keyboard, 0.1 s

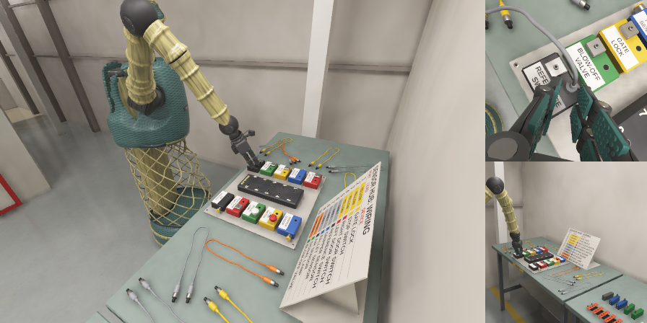R 21 581 941, 43 89 12, 25 1 -97, 25. Base. Camera 1510, -3 52 85, 100 5 0

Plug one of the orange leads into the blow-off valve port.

> a1 r2
